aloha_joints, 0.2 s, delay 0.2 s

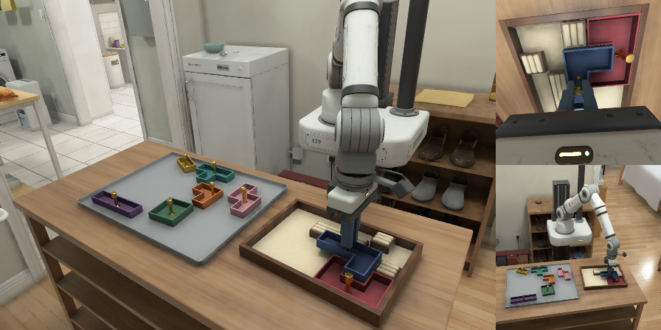R joints -23 41 98 0 41 118, 578 222 925, 0 0 -100, 100 -8 0, 12. Torso joints 555. Base. Camera 1131 409 1378, -71 -54 -45, -58 81 -6
[-0.406, 0.716, 1.709, -0.006, 0.713, 2.065, 0.11, 0.555, 0.000, 0.000, 0.000]

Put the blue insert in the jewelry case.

[-0.405, 0.723, 1.710, -0.006, 0.706, 2.065, 0.06, 0.555, 0.000, 0.000, 0.000]
